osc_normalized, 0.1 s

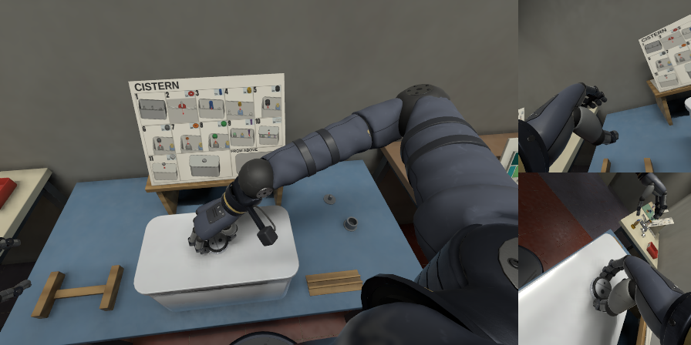R 377 -47 248, 8 -1 -100, 9 100 0, 44, tips 14 16 124, 24 75 125, 7 76 126, -10 43 56, -22 42 51. L 458 311 331, 55 -31 -78, -82 0 -57, 65, tips 15 -7 124, 21 -86 125, 4 -86 125, -12 -87 122, -28 -90 109. Base. Head -26 49. Camera 120 -34 778, 59 -28 -76, -44 -90 0

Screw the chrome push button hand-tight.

[0.004, -0.002, 0.000, -0.003, 0.003, -0.276, 0.39, 0.000, 0.000, 0.000, 0.000, 0.000, 0.000, 0.000, 0.000, 0.000, 0.000, 0.000, 0.000, 0.000, 0.000, 0.000, 0.000, 0.000, 0.000, 0.000, 0.000, 0.000, -0.34, 0.000, 0.000, 0.000, 0.000, 0.000, 0.000, 0.000, 0.000, 0.000, 0.000, 0.000, 0.000, 0.000, 0.000, 0.000, 0.000, 0.000, 0.000, 0.000, 0.000]
